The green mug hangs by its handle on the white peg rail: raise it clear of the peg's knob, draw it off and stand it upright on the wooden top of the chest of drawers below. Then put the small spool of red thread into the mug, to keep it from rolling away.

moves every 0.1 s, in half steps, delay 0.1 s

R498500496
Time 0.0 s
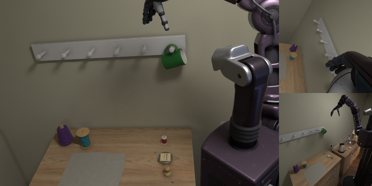C533 R503581461500600500436500577081t513490603i518589604m503589605r489590602l476588586e574569424

Rt500499500i500502500
Rt500493497i500508496m500505498r500502499
Rt499486493i500516491m500512493r500508496l500504497
Rt500483489i500517489m500514491r500512493l499510493
Rt499486489i500516488m500513490r500518488l498515486
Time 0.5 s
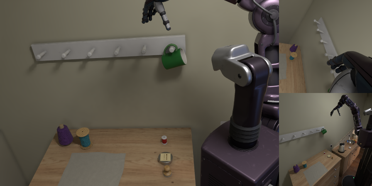C533 R503581461500600500436500577081t512480599i518598600m503597601r489595600l477589585e574569424

Ri500510491m500511491r500513490l498513488
Rt500496495i500505494r500509493
Ri500502496
Rt501500500i500500499m500499501r500499500
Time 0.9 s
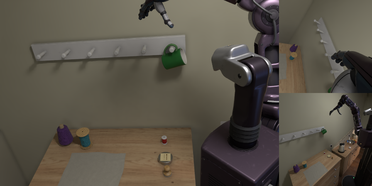C533 R503581461500600500436500577081t512469589i518609591m503610591r489610589l475602574e574569424

R494506498499500502500t501507507i500487509m500488509r500487509l502495505
R491514496495500504500t500511509i500488509
R484532495486502509500t500511508i500489508m500489508r500490508l501495505e514512531
R475552496478502516500m500495504l500496503e524522554
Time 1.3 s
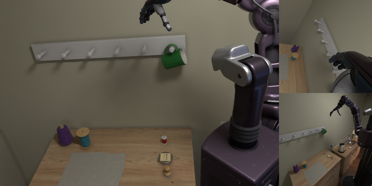C533 R502583461498600497436501577081t513477596i518599598m503600599r489600596l477597579e575569424

R466572499469502524500t500504502i500498501r500498501e530534573
R457590497460502530500t500503501i500494502m500497501e530548589
R451600495455502533500t500496497i501500500m500499500e526564601
R448606493452504534500t500500501i500501500e521580604
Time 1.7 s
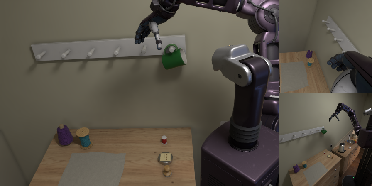C533 R494600460480594472437509577081t513483600i518593601m503596602r489597598l476594581e580576439

R448602493451504535500t500509503i500496501m500497500e515584592
R448600496449504537500t501523506i499488503m500493501e513580575
R451598498451504538500t500501500i500501500m500501500
R458592503454506538500t500492498i500507498
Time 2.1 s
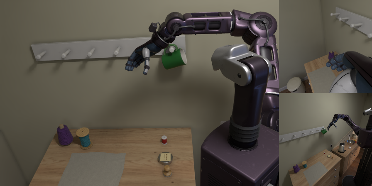C533 R482621458457570443435520573081t513495603i517587603m503591602r489597598l476594581e583593458

R466584509456510537500t500488496m500505499
R472574517458514536500
R482568524461518535500t500498499
R490560530465522533500
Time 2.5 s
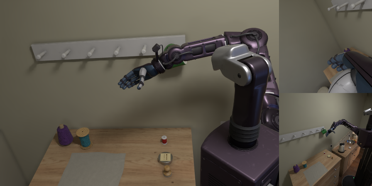C533 R475637461438535430434526571081t513483600i518596601m503596601r489597598l476594581e584610469

R499552537467528530500
R507544543470532530500
R520538550472536527500e520542507
R528534556472540524500e525534504
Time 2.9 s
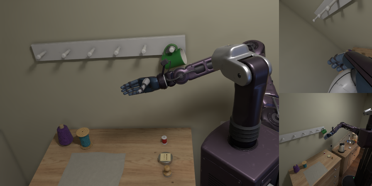C533 R474647470420502441444529577081t513483600i518596601m503596601r489597598l476594581e586623474

R540526563476546522500e526520499
R549518568477550520500e534526498
R558514569478552519500e535532497
R562516570479554517500e541538496
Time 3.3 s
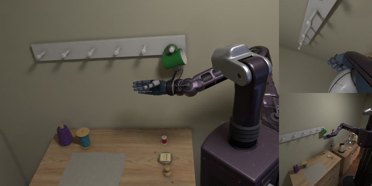C533 R483652486406480473467538587081t513483600i518596601m503596601r489597598l476594581e592629474

R567516571479554517500e531532496
R569516571479554517500
R572516567481554518500
R573518563481556518500
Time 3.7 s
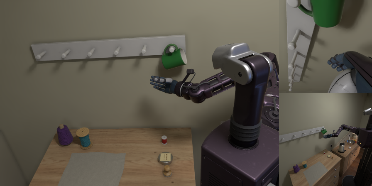C533 R499655504407467515497549587081t513483600i518596601m503596601r489597598l476594581e599635473

R574518561479554517500
R572518557479552517500
R566518548483546515500
R555514537487538513500
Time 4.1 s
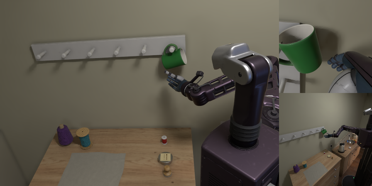C533 R515660518425462554523562575081t513483600i518596601m503596601r489597598l476594581e602639472

R539510528490528510500
R523506515492518507500
R511502506498510503500
hold
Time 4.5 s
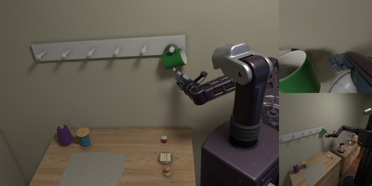C533 R524662524438462569531569566081t513483600i518596601m503596601r489597598l476594581e602640472

hold
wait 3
R496498495
hold
R498498496
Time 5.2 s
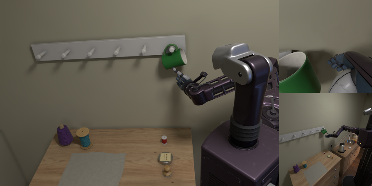C533 R524662524439462569532568566081t513483600i518596601m503596601r489597598l476594581e601640473

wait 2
R500494500500502500500
R498490506500504500500
R497486513500506500500e490486503
R497482520500508500500
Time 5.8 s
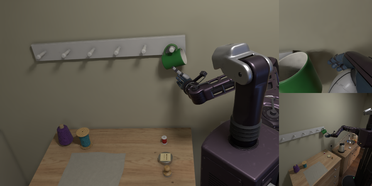C533 R524661525440462570533568565081t513483600i518596601m503596601r489597598l476594581e601640473

R497478523500510500500
R498476526500510500500
R497476523500510500500
R497478520500508500500
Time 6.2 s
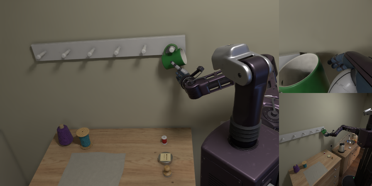C533 R524657531445462574537568563081t513483600i518596601m503596601r489597598l476594581e598637474

R497480518500508500500
R496482515500506500500
R498486509500504500500
R499492504500504500500
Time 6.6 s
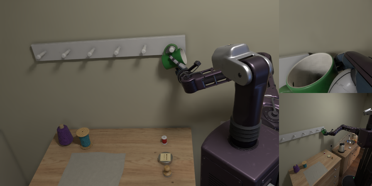C533 R523653536449462577541568561081t513483600i518596601m503596601r489597598l476594581e595636474

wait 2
R498498496
hold
Rt500504502i500494503m500495503r500496503l500495504
Rt500506503i500493504
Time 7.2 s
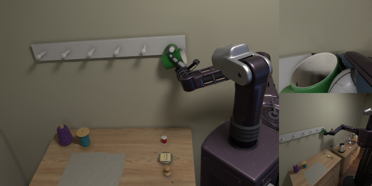C533 R523652537450462578542569560081t513483600i518596601m503596601r489597598l476594581e594635474

Rt500506503i500493503m500495503r500495503l500495504
Rt500505502i500495502m500495502r500494502l500496503
Rt500505502i500501500m500495501r500493501
Rt500501500m500495500l500497502
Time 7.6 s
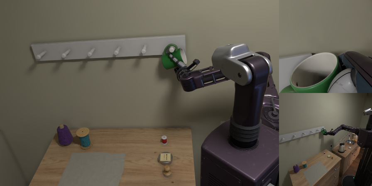C533 R523652537450462578542569560081t513488603i517589604m503590605r489591602l476588585e594635474

Rt500498499m500495500r500495500l500497502
Rm500495500r500495500l500496502
Rm500494500r500495500l500496502
Rm500495500r500495500
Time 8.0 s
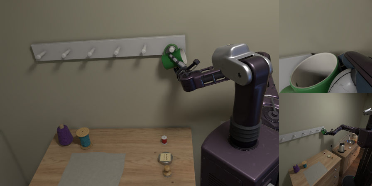C533 R523652537450462578542569560081t513488603i517592603m503584605r490584602l476584588e594635474

Rm500495500r500495500
Rt500514503i500490503r500499500
Rt501531503i500482504m500492500r500501500
Rt501544500i500476504m500489500r500501500
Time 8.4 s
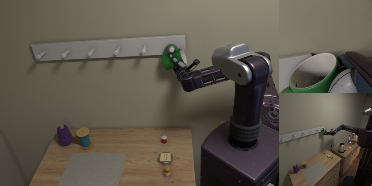C533 R523652537450462578542569560081t513490603i517589604m503580605r489579602l476582589e594635474

Rt501539499i500481503m500487499r500494501
Rt502544498i499476501m500479498r500490501l501493503
R500498497
R500496497
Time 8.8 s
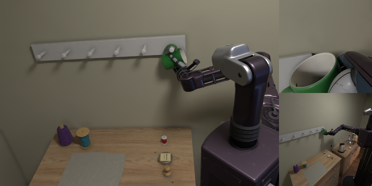C533 R523652537450462578542569560073t512496604i517583606m503580605r489579602l476580590e594635474

R500492493t502546497i500481500
R502488491
R501488486500498500500
R501490483500496500500
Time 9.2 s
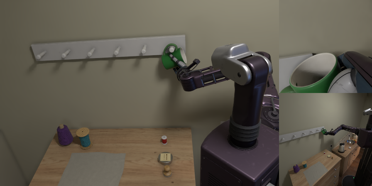C533 R523651537450462578542568560071t513496605i517580605m502580605r489579603l477574592e594635474

R500490477500496500500
R498492473502494501500
R496492472502494501500
R496492472500494500500t500544497m502479497r501492500
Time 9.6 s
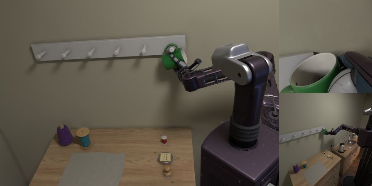C533 R523650533448462576540569561071t513496605i517581605m502580605r489579603l477574592e597635474

R498492473500494500500
R499494472500494500500
R497494470502494501500
R497494470502492501500
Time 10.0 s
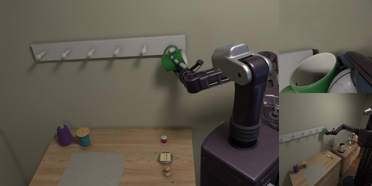C533 R523649527444463574537569563071t513496605i517580605m503580605r489579602l477574592e599634473

R496494472500492500500
R498494473500492500500
R497494478500492500500
R499494484
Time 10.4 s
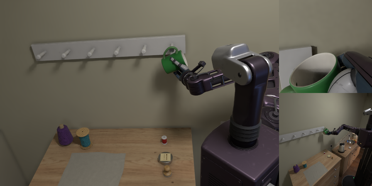C533 R522648522440462571533569565071t513496605i517580605m503580605r489579602l477574592e602635472

R499496492
hold
hold
R494506498501494498500
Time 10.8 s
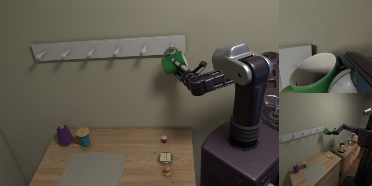C533 R522648520439462570532569565071t513496605i517580605m503580605r489579602l477574592e602635472

R490520497501486496500
R483540499500474493500
R473560502500464490500
R466576505501454486500
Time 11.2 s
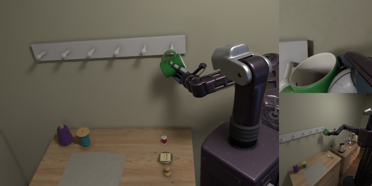C533 R520653520431464563527568569071t513496605i517580605m503580605r489579602l477574592e604637471

R462586504501448483500
R459592501500446480500t500543497i500481501m500479497e495524504
R457594497503450477500
R453592492507454475500
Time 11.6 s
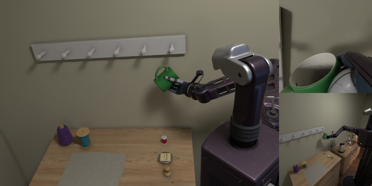C533 R511671521410473533508565576071t513496605i517580605m503580605r489579602l477574592e605642471

R451594488511460473500
R451592482516466472500
R448590476522470471500
R444590468529476469500e434534510
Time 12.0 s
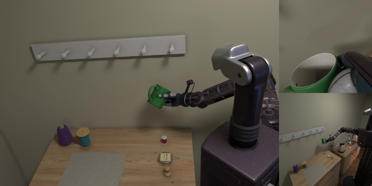C533 R500692518401490502496558581071t512496605i517581605m503580605r489579602l477574592e596651474

R442590461534480468500e426526509
R440588457539484469500e412524506
R439588451544488468500e410532499
R440584450546492470500e417542490
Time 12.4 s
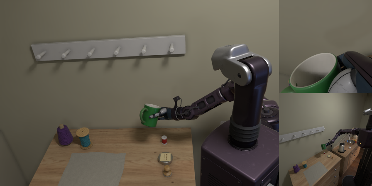C533 R488713511402515487493538592071t512496605i517581605m503580605r489579602l477574592e580658475

R443588449543492470500e422556481
R450584457538494474500e431558472
R459578464531494479500
R472570474521496486500
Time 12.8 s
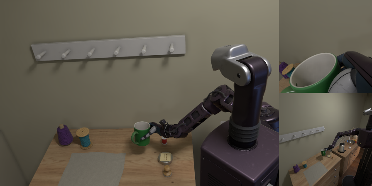C533 R476733501408539489492508599071t512496605i517580605m502580605r489579602l477574592e563669471

R485562483512498491500
R494554491
R501542496501502498500
R502528497
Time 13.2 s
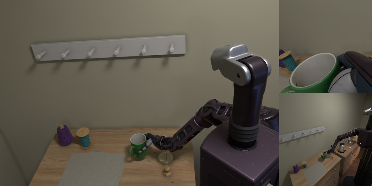C533 R472747498412546491489498599071t512496605i517580605m502580605r489579602l477574592e555679464

R501514498
R500504497t501542498r501491500
hold
hold
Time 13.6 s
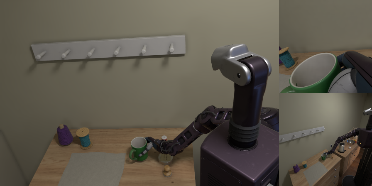C533 R472752498412547492490498599071t512496605i517580605m502580605r489579602l477574592e553683461

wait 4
R501498498
hold
R501498496
hold
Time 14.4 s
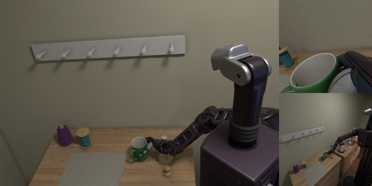C533 R472752498412547492490498600071t512496605i517580605m502580605r489579602l477574592e553683461

hold
R500500497
R500504497
R501506496
